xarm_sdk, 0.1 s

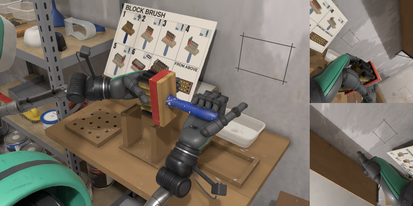R 495 -228 365, 8 1 100, 100 -2 -8, 0, tips 66 95 80, 22 48 72, 5 47 72, -12 44 72, -29 45 72. L 496 -87 316, 0 -100 0, -100 0 0, 96, tips 15 17 121, 21 -103 125, 4 -106 126, -12 -107 122, -28 -105 102. Base. Camera -33 -493 692, 66 54 -53, 63 -78 -1
right.set_servo_cartesian([495.3, -228.3, 365.1, -4.8, -0.4, -91.0])
right.set_gripper_position(0)
right.move_thumb(66.0, 94.7, 80.1)
right.move_index(22.0, 48.4, 71.8)
right.move_middle(5.0, 47.1, 72.3)
right.move_ring(-11.7, 44.3, 72.0)
right.move_little(-29.1, 45.1, 72.2)
left.set_servo_cartesian([496.4, -86.6, 315.5, -99.4, -89.9, -170.5])
left.set_gripper_position(850)
left.move_thumb(15.2, 17.0, 121.0)
left.move_index(21.2, -102.6, 125.3)
left.move_middle(3.7, -106.1, 125.6)
left.move_ring(-12.5, -106.7, 121.6)
left.move_little(-27.9, -104.6, 102.1)
base.move(0.0, 0.0, 0.0)

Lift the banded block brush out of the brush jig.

right.set_servo_cartesian([494.9, -228.1, 366.0, -4.9, 0.1, -90.6])
right.move_thumb(63.4, 96.3, 80.2)
right.move_index(22.4, 49.0, 69.9)
right.move_middle(5.0, 47.2, 69.4)
right.move_ring(-11.7, 44.4, 69.9)
right.move_little(-29.1, 44.7, 71.6)
left.set_servo_cartesian([496.0, -81.7, 315.6, -125.5, -89.9, -144.4])
left.move_thumb(15.1, 13.7, 122.3)
left.move_index(21.5, -105.6, 124.3)
left.move_middle(3.7, -105.9, 125.6)
left.move_ring(-12.6, -106.4, 121.7)
left.move_little(-28.1, -104.3, 102.2)
